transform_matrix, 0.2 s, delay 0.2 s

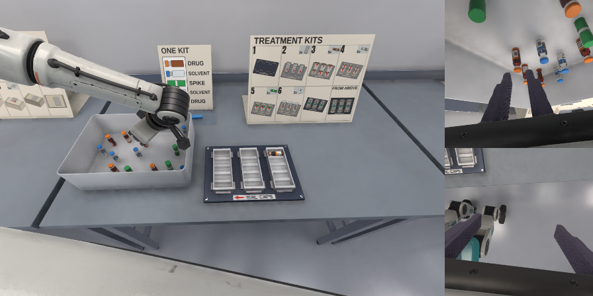R 290 -329 322, 0 0 -100, 0 -100 0, 128. L 472 336 75, 23 67 -71, -95 32 0, 25. Base. Head 10 52. Camera 144 13 488, 60 11 -79, 17 -98 0
right matrix: 1.000 0.000 0.000 0.290 0.000 -1.000 0.000 -0.329 0.000 0.000 -1.000 0.322; gripper: 0.128
left matrix: -0.228 -0.946 0.231 0.472 -0.670 0.324 0.668 0.336 -0.707 -0.003 -0.708 0.075; gripper: 0.025
base: 0.000 0.000 0.000
head: 0.175 0.910

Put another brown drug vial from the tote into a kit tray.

left matrix: -0.227 -0.946 0.230 0.472 -0.671 0.323 0.667 0.335 -0.706 -0.003 -0.708 0.065
base: 0.000 0.000 -0.001
